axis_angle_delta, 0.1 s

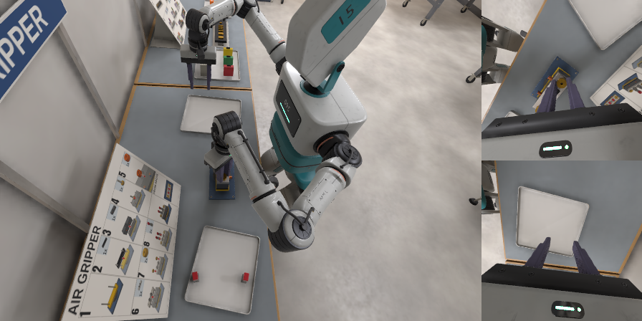R 419 -266 1029, 0 0 -100, 99 -17 0, 58. L 397 151 976, 0 0 -100, 82 57 0, 25. Base. Camera 499 542 1676, -21 -52 -83, -97 22 10

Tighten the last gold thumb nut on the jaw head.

right position: 0.0 0.0 0.0; rotation: 0.70 -0.72 -0.06 0.1
left position: 0.0 0.0 0.0; gripper: 4.0
base: 0.0 0.0 0.0
